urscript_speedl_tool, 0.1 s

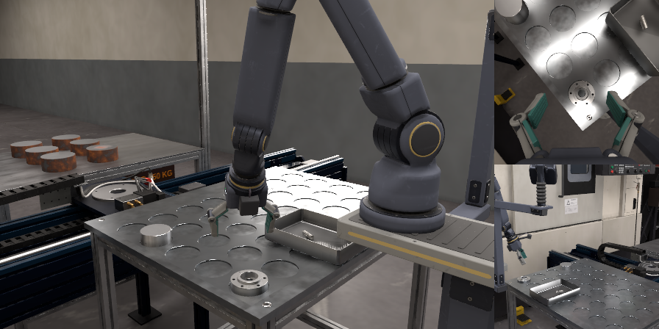R -13 340 793, -8 90 43, 99 1 17, 96. Camera 456, 0 25 97, 100 1 0

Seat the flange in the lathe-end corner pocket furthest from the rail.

speedl(in_tool([0.029, -0.005, -0.058, 0.00, 0.00, 0.00]), a=5)
rq_move(0)
